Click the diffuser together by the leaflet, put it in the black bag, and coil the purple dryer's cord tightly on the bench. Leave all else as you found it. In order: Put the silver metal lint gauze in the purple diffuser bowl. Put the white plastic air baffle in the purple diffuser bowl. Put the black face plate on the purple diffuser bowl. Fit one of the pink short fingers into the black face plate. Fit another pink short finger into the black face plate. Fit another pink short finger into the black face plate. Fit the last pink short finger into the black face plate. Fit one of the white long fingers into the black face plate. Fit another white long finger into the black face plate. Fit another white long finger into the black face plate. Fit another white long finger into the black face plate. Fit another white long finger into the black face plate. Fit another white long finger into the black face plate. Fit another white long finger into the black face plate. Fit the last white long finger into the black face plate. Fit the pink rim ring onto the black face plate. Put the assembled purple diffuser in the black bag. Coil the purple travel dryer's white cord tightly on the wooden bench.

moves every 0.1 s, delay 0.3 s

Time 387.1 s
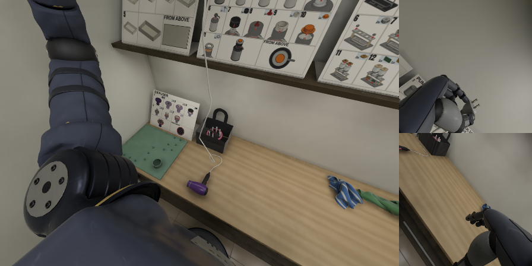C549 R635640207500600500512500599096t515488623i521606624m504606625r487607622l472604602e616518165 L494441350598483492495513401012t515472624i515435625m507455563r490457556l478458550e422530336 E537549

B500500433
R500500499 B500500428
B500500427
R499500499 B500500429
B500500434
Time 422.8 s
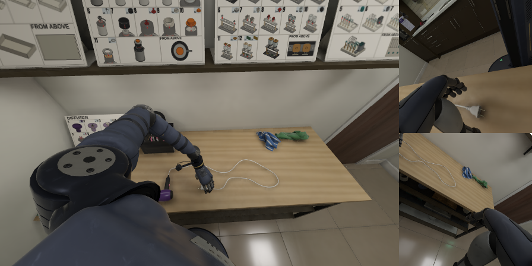C549 R635640207500600500512500599096t515488623i521606624m504606625r487607622l472604602e616518165 L502695318499600500439500579080t515501624i521406626m504405625r487405621l472404607e444583339 E537549

L499501500500483500500
L499500500500483500500
L499501500500483500500
L498501500500484499500
L498500500501484499500
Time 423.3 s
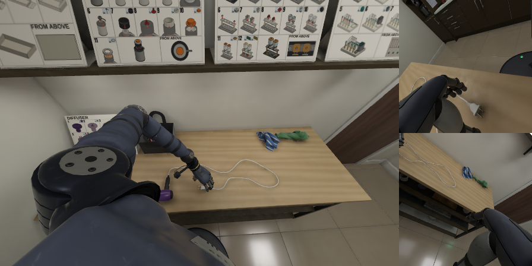C549 R635640207500600500512500599096t515488623i521606624m504606625r487607622l472604602e616518165 L501695318500600500417500556080t515501624i521406626m504405625r487405621l472404607e438583338 E537549

L499500500501483500500
L500500500500484500500
L500501499500486500500
L499501499500489500500
L499500500500492500500
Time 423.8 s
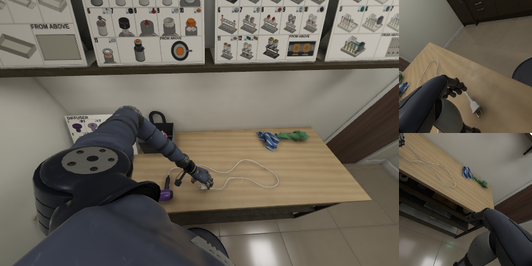C549 R635640207500600500512500599096t515488623i521606624m504606625r487607622l472604602e616518165 L501696318500600500404500528080t515501624i521406626m504405625r487405621l472404607e433583337 E537549

L500500501500495500500
L500500500500497500500
hold
hold
L500502499499499500500
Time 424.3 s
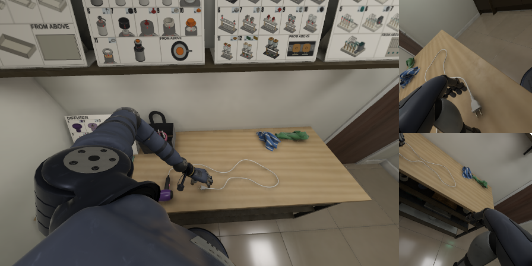C549 R635640207500600500512500599096t515488623i521606624m504606625r487607622l472604602e616518165 L500696318500600500400500509080t515501624i521406626m504405625r487405621l472404607e431584336 E537549

L500504497498496500500
L500507496498493500500
L501509496497491499500
L501510495496490499500
L500510496496491500500
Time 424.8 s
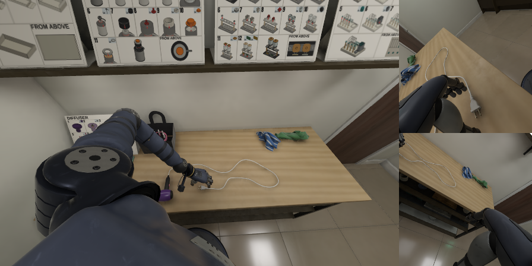C549 R635640207500600500512500599096t515488623i521606624m504606625r487607622l472604602e616518165 L500697318500600499400500505080t515501624i521406626m504405625r487405621l472404607e431585335 E537549

L501507497498493500500
L501504498499496500500
hold
hold
hold
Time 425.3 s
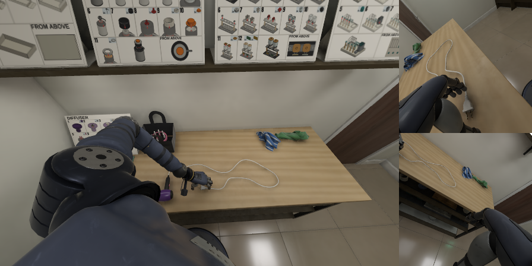C549 R635640207500600500512500599096t515488623i521606624m504606625r487607622l472604602e616518165 L501702315501600493401500489080t515501624i521406626m504405625r487405621l472404607e429591331 E537549

L500501500
L500504500
L500505500
L500506500
L499506500
L499506500
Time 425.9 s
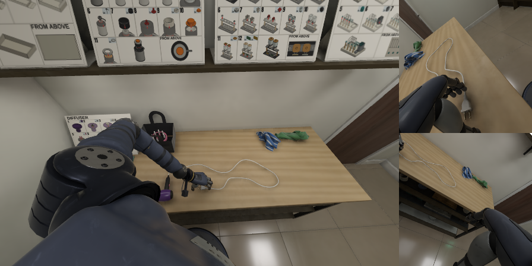C549 R635640207500600500512500599096t515488623i521606624m504606625r487607622l472604602e616518165 L501703315501600492401500488080t515501624i521406626m504405625r487405621l472404607e429592330 E537549

L500504500
L500503500
L500503500
hold
L500502500
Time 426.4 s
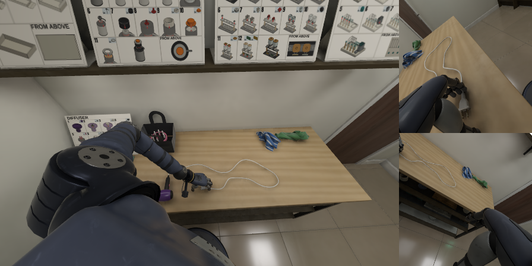C549 R635640207500600500512500599096t515488623i521606624m504606625r487607622l472604602e616518165 L501706315501600492401500488080t515501624i521406626m504405625r487405621l472404607e429595329 E537549

hold
L500502499
L500500500
hold
Lm500501500
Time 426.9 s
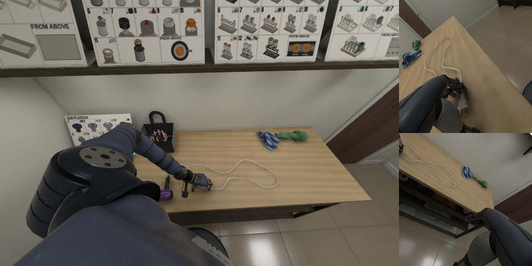C549 R635640207500600500512500599096t515488623i521606624m504606625r487607622l472604602e616518165 L501707315501600492401500488080t515501624i521406626m504405625r487405621l472404607e429596328 E537549

hold
hold
Lm499501500
L500500500500502500500
L500501500500505500500i499500499
L500501500500510500500
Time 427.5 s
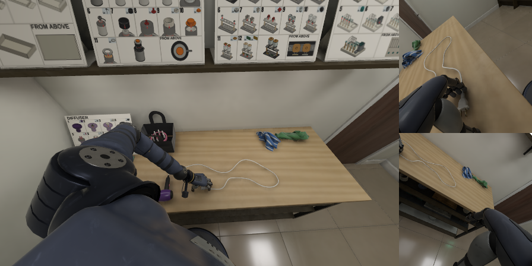C549 R635640207500600500512500599096t515488623i521606624m504606625r487607622l472604602e616518165 L501707315501600492401500488080t515501624i521406626m504405625r487405621l472404607e429596328 E537549

L500501500500516500500
L500502500500519500500m501500501
L499501500500519500500m501499501
L499501499499519501500i501500501
L499502500499519501500
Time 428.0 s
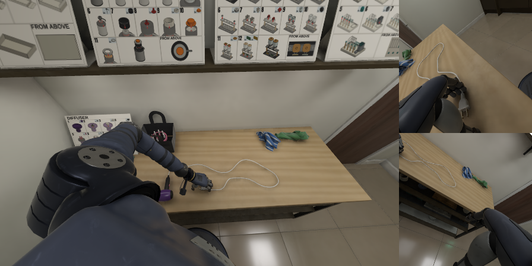C549 R635640207500600500512500599096t515488623i521606624m504606625r487607622l472604602e616518165 L501707315500600493400501506080t515501624i520406625m503407625r487405621l472404607e431595329 E537549

L500502499500519501500m501499500
L499501499500519501500
L499501500499519501500m502499500
L500501500499519501500
L500502499500519501500m501499501
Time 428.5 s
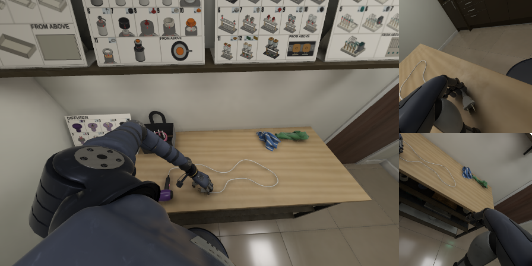C549 R635640207500600500512500599096t515488623i521606624m504606625r487607622l472604602e616518165 L501707315498600493409501541080t515501624i521406626m503406625r487405621l472404607e435595331 E537549

L499501500500519500500i499500499
L498501500500520501500
L499502500500520501500
L499502500500519501500i499501500
L499501499500519501500
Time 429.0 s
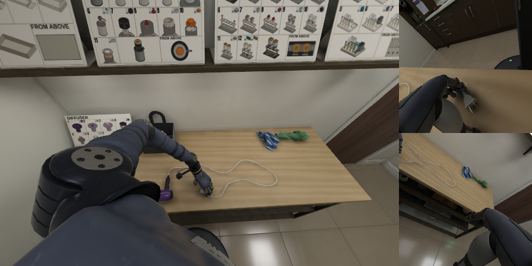C549 R635640207500600500512500599096t515488623i521606624m504606625r487607622l472604602e616518165 L501707316496600494429501570080t515501624i521405625m504405626r487405621l472404607e442595332 E537549

L499501500501519501500
L499502500501519501500
L499502500500519501500m501500500
L499501500500519501500i500501501
L499501500501519500500
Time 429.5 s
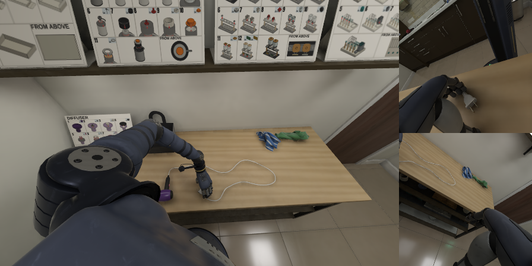C549 R635640207500600500512500599096t515488623i521606624m504606625r487607622l472604602e616518165 L501707316494600496458501591080t515501624i521405625m504405626r487405621l472404607e450596333 E537549

L499501500501520500500
L499502500500519501500i500501500m501499500
L500502500500519501500
L499501500501519500500m501499500
L499501500501519500500
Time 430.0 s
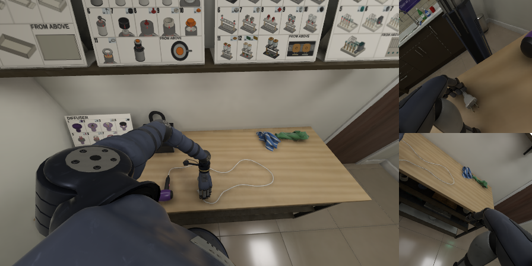C549 R635640207500600500512500599096t515488623i521606624m504606625r487607622l472604602e616518165 L500707316493600499493501600080t515501624i521406626m504406625r487405621l472404607e459596333 E537549

L499501500501519500500
L499501501501519500500
L499502501501519501500
L500501500500519500500
L499501500500520500500
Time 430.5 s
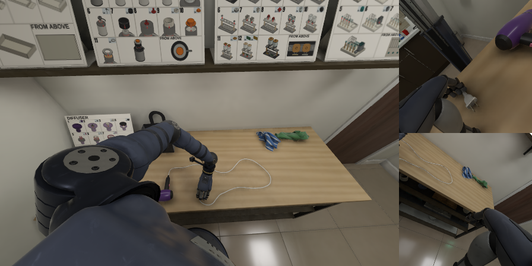C549 R635640207500600500512500599096t515488623i521606624m504606625r487607622l472604602e616518165 L500707316493600501528501596080t515501624i521406625m504406625r487405621l472404607e468597332 E537549

L499501500501520500500m501498500
L499502500501517500500
L499502500501513500500
L499501501501508500500
hold
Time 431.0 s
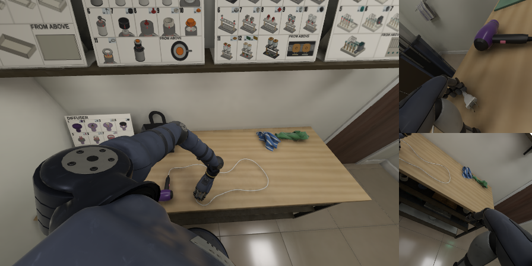C549 R635640207500600500512500599096t515488623i521606624m504606625r487607622l472604602e616518165 L500707316494600504560501580080t515501624i521406625m504406625r487405621l472404607e475596331 E537549

hold
L499501501500500500500m500499501
hold
L500501500
L500501500501502500500
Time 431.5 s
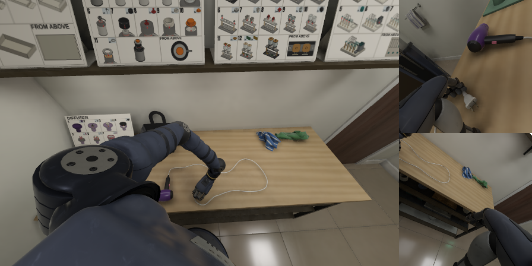C549 R635640207500600500512500599096t515488623i521606624m504606625r487607622l472604602e616518165 L500707316494600505568501573080t515501624i521405625m504405625r487405621l472404607e478596331 E537549

L500502500501505500500
L500502500501510499500
L499501501500515499500
L499501501500518500500i500502500
L499502501501519500500
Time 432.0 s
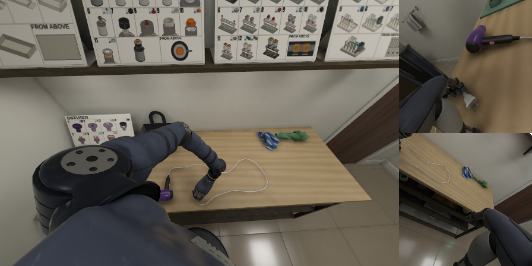C549 R635640207500600500512500599096t515488623i521606624m504606625r487607622l472604602e616518165 L500707316494600505572501569080t515501624i521405625m504406625r487405621l472404607e478596330 E537549

L499501501501519500500
L500501501501519499500m501498500
L500501501500519499500
L499502501500519500500i500501500
L499501501501518500500
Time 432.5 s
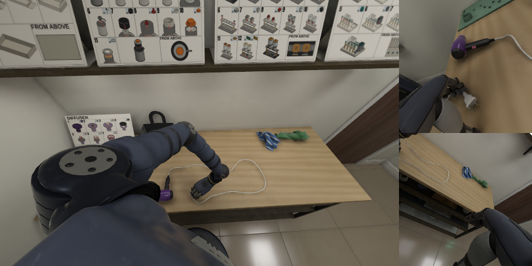C549 R635640207500600500512500599096t515488623i521606624m504606625r487607622l472604602e616518165 L500707317496600507591501541080t515501624i521406625m504406626r487405621l472404607e483595329 E537549

L499501501501518499500m501497500
L500501501500519499500
L500501501500519500500
L500501501500519500500
L500501501500519500500
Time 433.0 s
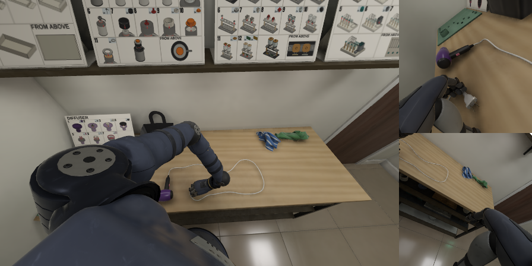C549 R635640207500600500512500599096t515488623i521606624m504606625r487607622l472604602e616518165 L500707317499600508600500507080t515501624i521406625m504406625r487405621l472404607e487594328 E537549

L500501501500518499500
L499501501500518499500m500498501
L499501502501519500500
L500501502501519500500
L500502501500519499500i499501501
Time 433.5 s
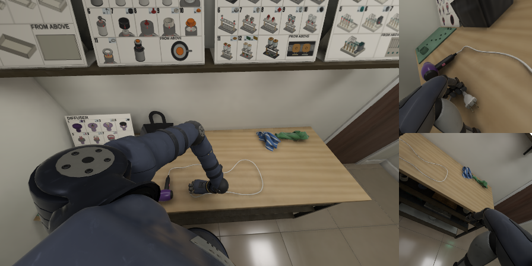C549 R635640207500600500512500599096t515488623i521606624m504606625r487607622l472604602e616518165 L500707318502600507596500472080t515501624i521406625m504405625r487405621l472404607e491592328 E537549

L500501501500519499500
L499501502500518499500
L499502501500518499500i500502500
L499502501500519500500i500502500m501499500
L500501501500519500500
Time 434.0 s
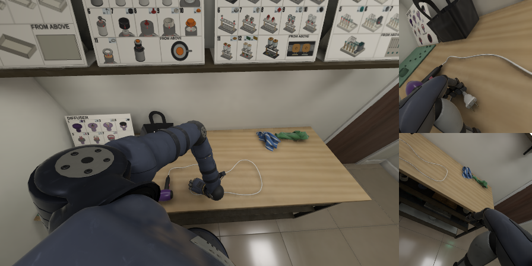C549 R635640207500600500512500599096t515488623i521606624m504606625r487607622l472604602e615518165 L500707318504600507580501440081t515501624i521405626m504405626r487405621l472404607e493592327 E537549

L500501502500519499500
L499501502499519499500i500502500
L499501501499518499500
L499502501500518499500
L500501501500519499500
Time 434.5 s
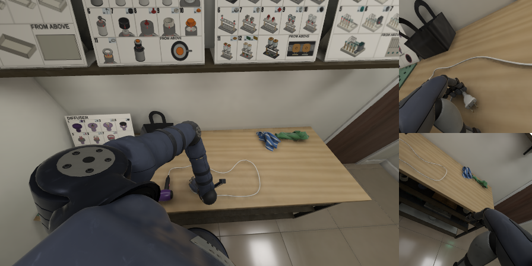C549 R635640207500600500512500599096t515488623i521606624m504606625r487607622l472604602e616518165 L500707318506600505554501416080t515501624i521406626m504406625r487405621l472404607e488593328 E537549

L500501501500519499500
L500501501499517500500i500501500
L500501501499513500500
L500502501500508499500
hold
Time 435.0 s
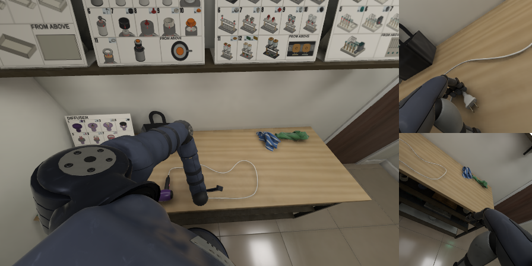C549 R635640207500600500512500599096t515488623i521606624m504606625r487607622l472604602e616518165 L500707319507600503523501403079t515501624i521406625m504406625r487405621l472404607e480595331 E537549

hold
hold
L500499501
L500497501e494498503
L500495501i500501500m500498500e491498504
L499493499e490498504
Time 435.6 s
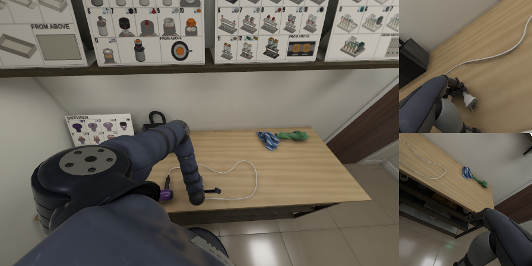C549 R635640207500600500512500599096t515488623i521606624m504606625r487607622l472604602e616518165 L500707319508600502513501401080t515501624i521406625m504406625r487405621l472404607e477595332 E537549

L500491499e490497504
L500490500i500499500m499500500e490496504
L500490500i500499500m500501500e491496504
L500491501e491496504
L500492501m500501500e492497504
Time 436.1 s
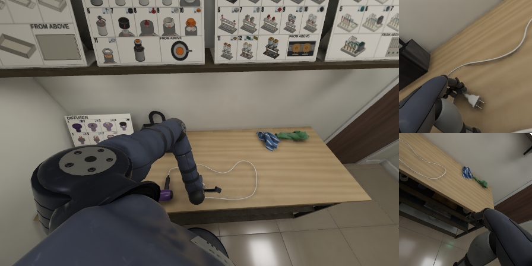C549 R635640207500600500512500599096t515488623i521606624m504606625r487607622l472604602e616518165 L500704319508600502513501401080t515501624i521407625m504404625r487405621l472404607e473594333 E537549

L499493501e494497503
L499496500
hold
hold
L500500500
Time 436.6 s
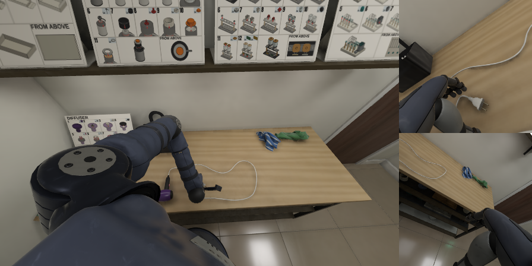C549 R635640207500600500512500599096t515488623i521606624m504606625r487607622l472604602e616518165 L500699319508600502513501401080t515501624i521406625m504405625r487405621l472404607e469592335 E537549

L500500500500499500500
L500499500500495500500
L500499500500489500500
L500500500500482500500
L501500499500475500500
L502499499500470500500
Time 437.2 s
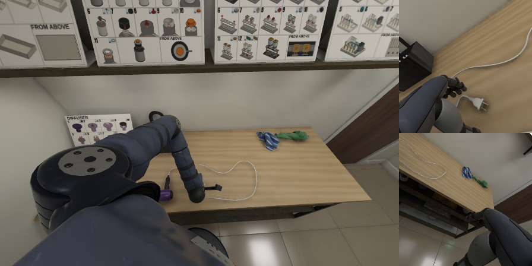C549 R635640207500600500512500599096t515488623i521606624m504606625r487607622l472604602e616518165 L500699319508600502516501401080t515501624i521406625m504405625r487405621l472404607e468592335 E537549

L501499500499466500500
L501499500500465500500
L501499500500465501500
L502500500500464500500
L502499500500464500500
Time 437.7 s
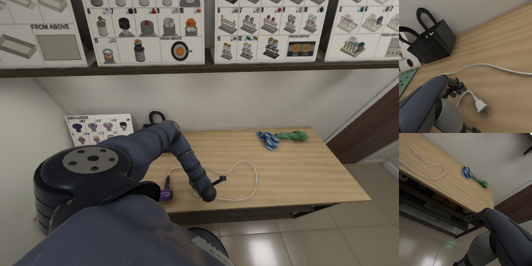C549 R635640207500600500512500599096t515488623i521606624m504606625r487607622l472604602e616518165 L500698319506600505561500421080t515501624i521406625m504405625r487405621l472404607e468597332 E537549

L501499500500465500500
L501500500500465500500
L500500500500465500500
L501499501500465500500
L500499501499464500500
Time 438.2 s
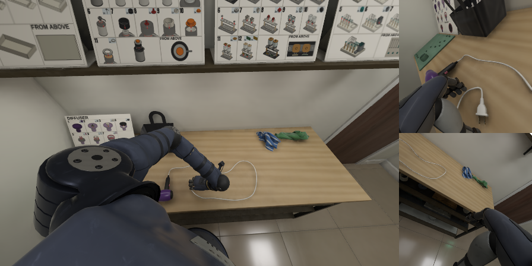C549 R635640207500600500512500599096t515488623i521606624m504606625r487607622l472604602e616518165 L501698319501600508597501476080t515501624i521406625m504405625r487405621l472404607e468602329 E537549

L500499500500464499500
L500499500500465499500
L501500501500465500500
L501500501500465500500
L501499500500465499500
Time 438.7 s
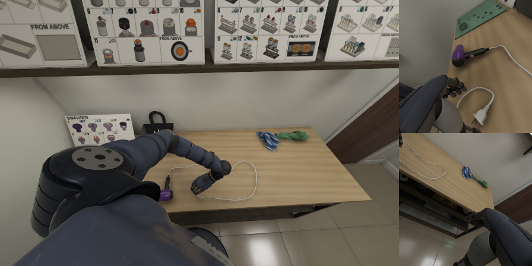C549 R635640207500600500512500599096t515488623i521606624m504606625r487607622l472604602e616518165 L501697319496600507590501543080t515501624i521406625m504405625r487405621l472404607e465604327 E537549

L500499501500465499500
L500500501500465500500
L501500501500464500500
L500499501500465499500
L500499500500469499500
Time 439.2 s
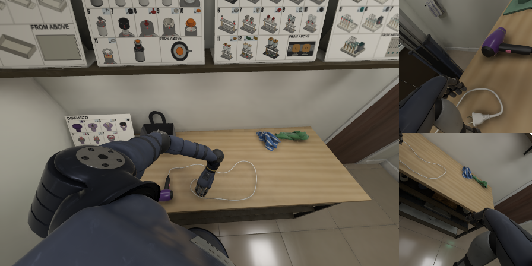C549 R635640207500600500512500599096t515488623i521606624m504606625r487607622l472604602e616518165 L501697319493600503544500590080t515501624i521406625m504405625r487405621l472404607e456605327 E537549

L500499500500473499500
L500499500500479500500
L500500500500486500500
L500500500500493499500
L500500500
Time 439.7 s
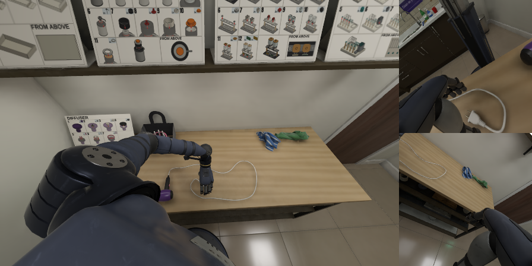C549 R635640207500600500512500599096t515488623i521606624m504606625r487607622l472604602e616518165 L502697319492600499483500599080t515501624i521406625m504405625r487405621l472404607e444606325 E537549

L500500500500500500500
L500500500
hold
Le503492508
Le507485515
Le508484515
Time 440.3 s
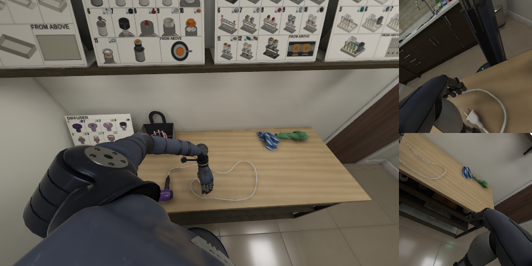C549 R635640207500600500512500599096t515488623i521606624m504606625r487607622l472604602e616518165 L501697319493600497470500595080t515501624i521406625m504405625r487405621l472404607e440605324 E537549

Le509485514
Le510485513
Le511485512
Le512485511
Le513486510
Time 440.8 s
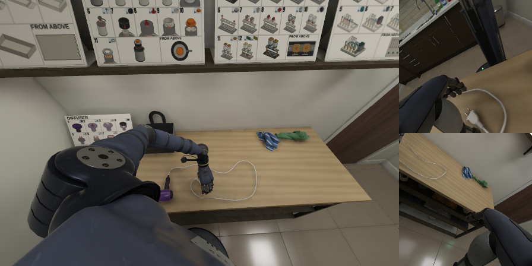C549 R635640207500600500512500599096t515488623i521606624m504606625r487607622l472604602e616518165 L502697319492600498470500596080t515501624i521406625m504405625r487405621l472404607e444599330 E537549

Le514486510
Le515486509
Le515487508
Le516487507
Le516488506
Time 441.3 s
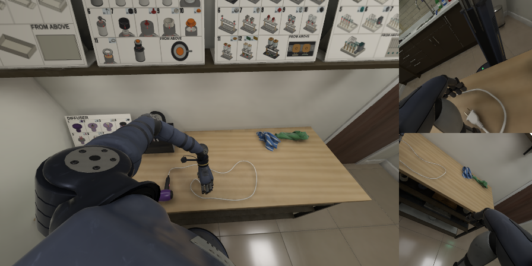C549 R635640207500600500512500599096t515488623i521606624m504606625r487607622l472604602e616518165 L501697319493600498470500595080t515501624i521406625m504405625r487405621l472404607e450591337 E537549

L500500500500497500500e510491504
L500500500500489500500e495497502
L500500500500483500500
L500500501500481500500
L501500501500480499500
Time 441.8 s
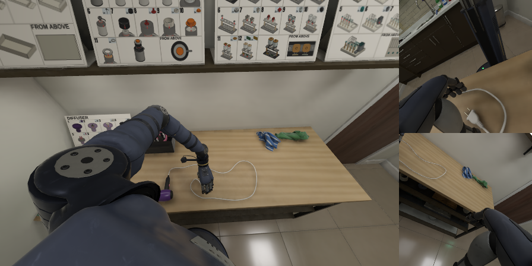C549 R635640207500600500512500599096t515488623i521606624m504606625r487607622l472604602e616518165 L501697319493600497469500595080t515501624i521406625m504405625r487405621l472404607e457584340 E537549

L501500501500480499500
L500500500500480500500
L501500500500481500500
L500500500500481500500
L500500500500480500500
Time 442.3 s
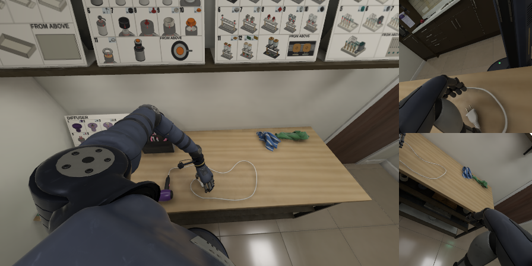C549 R635640207500600500512500599096t515488623i521606624m504606625r487607622l472604602e616517165 L502697319494600495441500580080t515501624i521406625m504405625r487405621l472404607e449584340 E537549

L500500501500480499500
L500500501500481499500
L500500500500481500500
L501499501500480500500
L501500500500480500500
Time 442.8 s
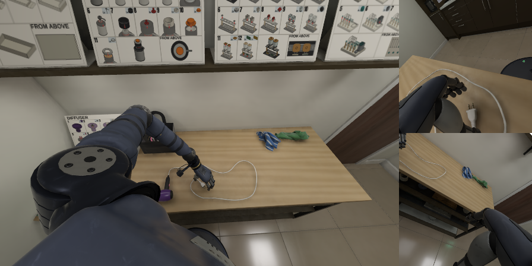C549 R635640207500600500512500599096t515488623i521606624m504606625r487607622l472604602e616517165 L502697320496600493413500550080t515501624i521406625m504405625r487405621l472404607e441584338 E537549

L500500500500481500500
L501500500500481500500
L501500500500481500500
L500500500501481500500
L500500500501480500500
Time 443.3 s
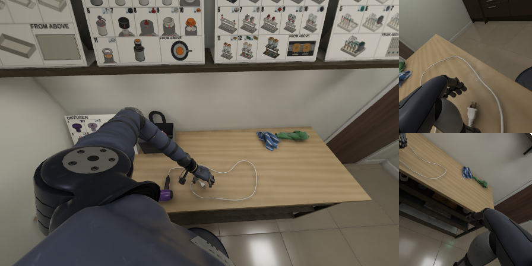C549 R635640207500600500512500599096t515488623i521606624m504606625r487607622l472604602e615518165 L503696320499600492401500515080t515501624i521406625m504405625r487405621l472404607e434584336 E537549

L500500500500480499500
L500499500500481499500
L501499500500481500500
L501500500500480500500
L501500500500480500500
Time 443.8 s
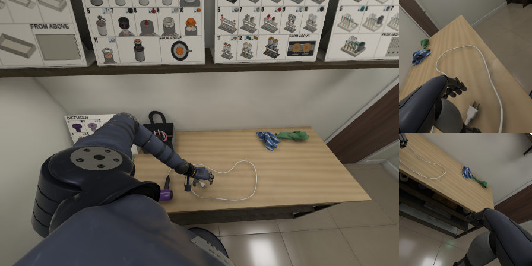C549 R635640207500600500512500599096t515488623i521606624m504606625r487607622l472604602e615517165 L503697320502600492403500478080t515501624i521406625m504405625r487405621l472404607e428588332 E537549

L500500500501481500500
L501500499501481500500
L501501499500481500500
L501500500500481500500
L501500500500480500500
